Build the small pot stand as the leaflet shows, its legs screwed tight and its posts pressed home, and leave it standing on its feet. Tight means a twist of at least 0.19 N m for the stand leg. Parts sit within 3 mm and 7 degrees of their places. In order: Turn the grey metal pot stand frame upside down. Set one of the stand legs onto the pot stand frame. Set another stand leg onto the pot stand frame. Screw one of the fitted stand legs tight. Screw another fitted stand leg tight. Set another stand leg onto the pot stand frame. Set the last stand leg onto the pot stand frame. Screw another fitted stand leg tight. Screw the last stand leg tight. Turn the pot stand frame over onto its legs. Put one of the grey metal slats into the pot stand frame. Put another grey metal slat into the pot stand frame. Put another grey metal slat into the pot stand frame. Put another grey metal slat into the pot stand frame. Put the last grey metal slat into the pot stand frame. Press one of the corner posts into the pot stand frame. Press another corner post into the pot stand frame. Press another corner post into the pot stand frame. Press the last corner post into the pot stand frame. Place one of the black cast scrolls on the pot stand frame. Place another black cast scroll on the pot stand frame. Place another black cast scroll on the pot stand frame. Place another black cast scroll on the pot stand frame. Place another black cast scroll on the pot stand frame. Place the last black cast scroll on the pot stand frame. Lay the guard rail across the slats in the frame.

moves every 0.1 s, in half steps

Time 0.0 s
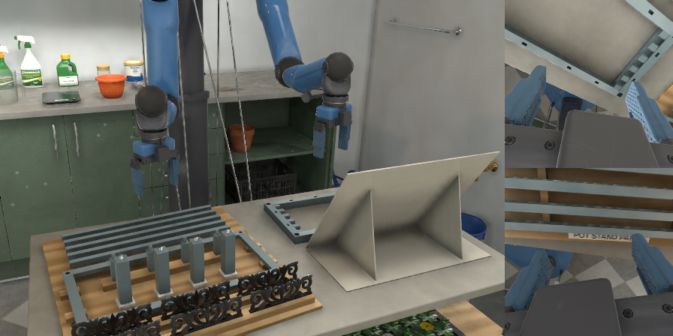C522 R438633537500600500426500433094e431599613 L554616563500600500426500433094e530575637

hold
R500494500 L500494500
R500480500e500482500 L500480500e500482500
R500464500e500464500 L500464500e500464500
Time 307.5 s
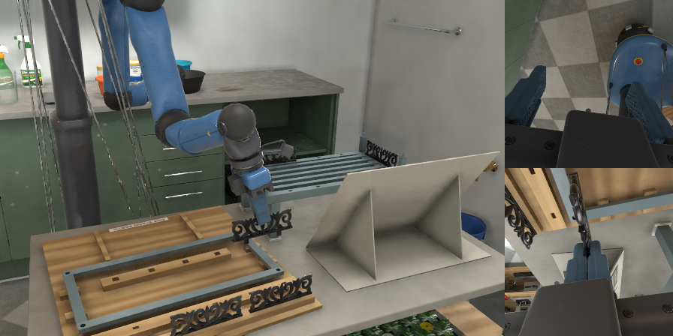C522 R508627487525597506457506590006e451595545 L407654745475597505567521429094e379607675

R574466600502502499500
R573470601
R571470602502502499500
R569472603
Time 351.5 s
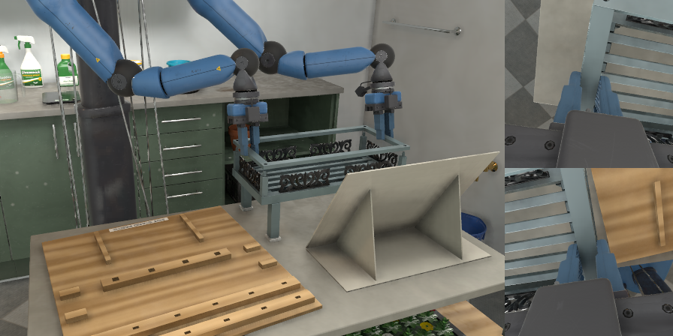C522 R498612547508598480408499461020e415568568 L596612586510597476408500461019e512560617

R496500501499500498500 L494502499
R494502502 L493504498499500498500
R496504501 L494504499
R497506500 L494506499
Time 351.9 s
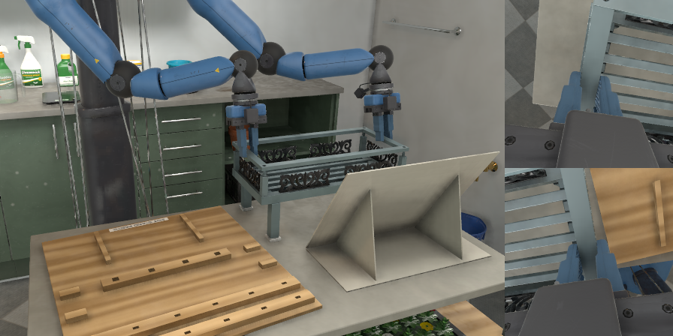C522 R498614548508598480408500461020e414569568 L596613585510596476408500462019e512561618

R497506500 L494508499
R499506498 L496508498
R499506498 L497508500
R499508498 L494510499
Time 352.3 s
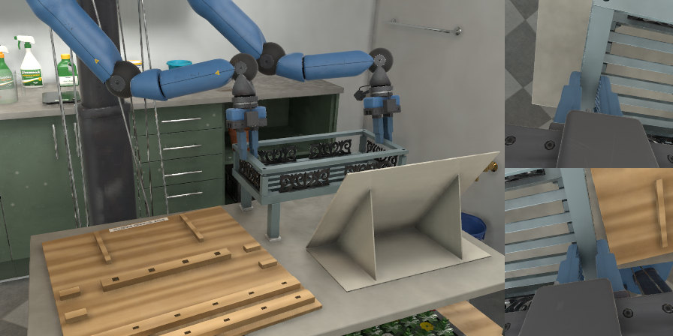C522 R498616548508598480408500461020e414569568 L596615586510597476408500461019e511561618

R496510498 L494512499
R496508498 L494510499
R496506498 L494506499
R496504498 L493502498
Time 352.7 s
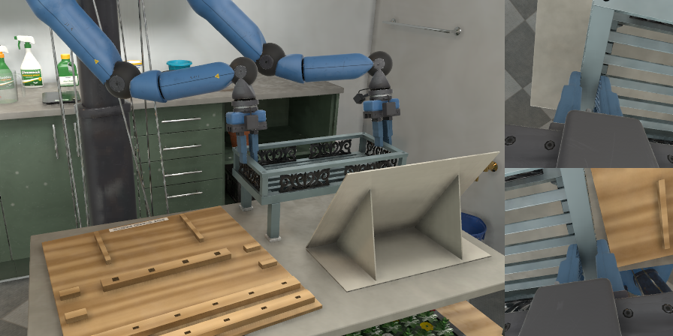C522 R498618548508598480408500461020e414569568 L596617586511596476408501461019e511562618

L493502498
hold
hold
R497498500 L497496500
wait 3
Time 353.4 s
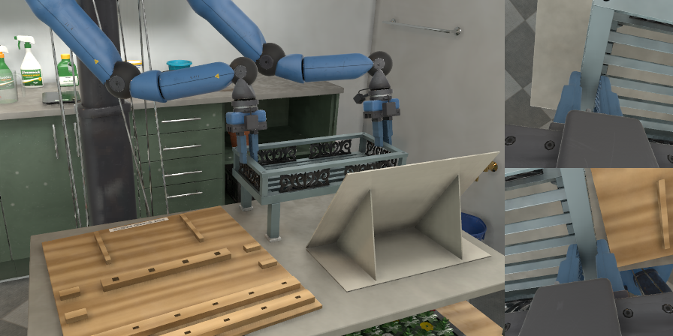C522 R498618548508598480408500461020e414569568 L596617586511596476408501461019e511562618

R497496500 L497496500
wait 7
R497498500499500498516 L494498499500500500516
R496502498 L494502499500502500500
R496504498500500500500
L494502499500500500500
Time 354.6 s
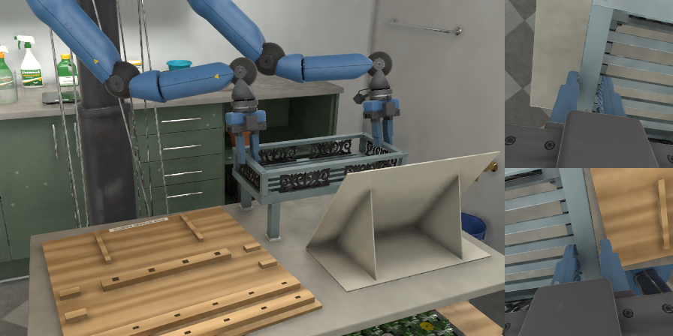C522 R497618548508598480408500461034e414569568 L595618585510596476408500462032e511561618

hold
R500496500 L498494501
R500486503 L498480507
R498472507 L495462512
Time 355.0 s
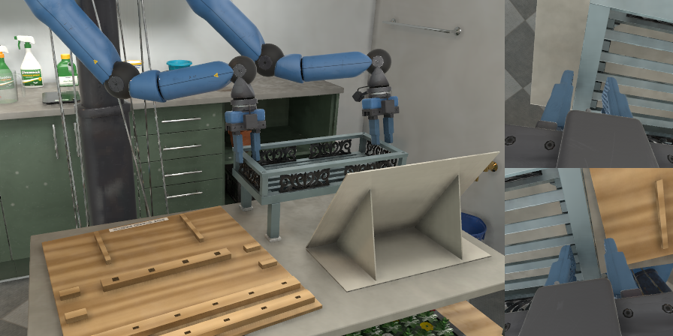C522 R497616548508598480408500461036e413569568 L595615586511596476408501461035e510562618

R494452515 L488446526
R491434523 L481438539
R489430530 L475442554
R487438534 L471448568499500498500
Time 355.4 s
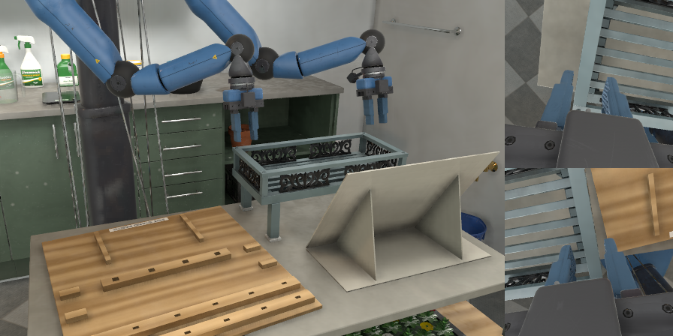C522 R496604552509598480408500461036e414569570 L591603594511596476408501461035e508566622

R489454527500500500500 L469452572
R491470520 L472456570500500500500
R495486509500500500500 L479468553
L485482535500500500500
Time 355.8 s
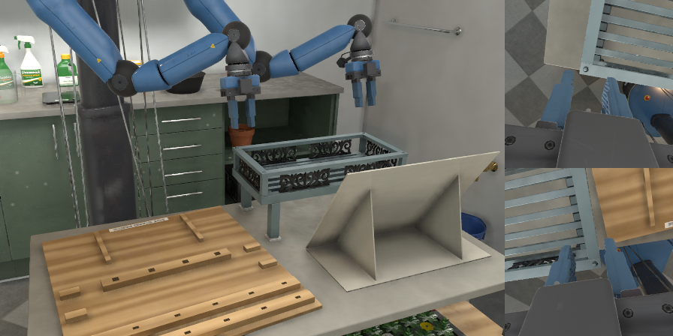C522 R494597557509597479408500461036e414569572 L585594610513596475408502461035e504569628

L493492516
hold
hold
hold
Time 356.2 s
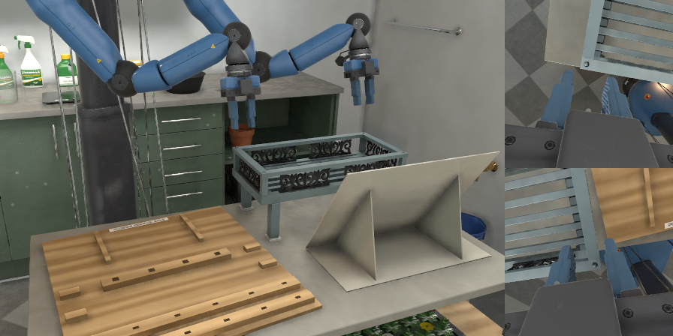C522 R494597557509597480408500461036e414569572 L584593611512596475408502461035e504570629

hold
hold
hold
hold
hold
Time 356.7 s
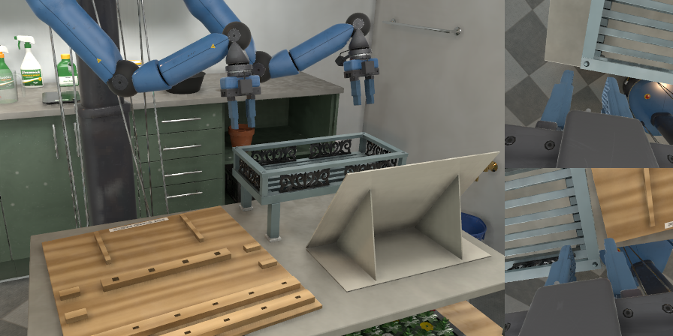C522 R494597557509597480408500461036e414569572 L584593611512596475408502461035e504570629

hold
hold
hold
hold
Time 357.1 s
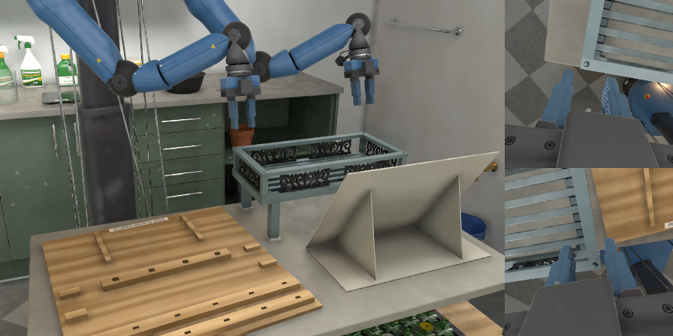C522 R494597557509597480408500461036e414569572 L584593611512596475408502461035e504570629

done
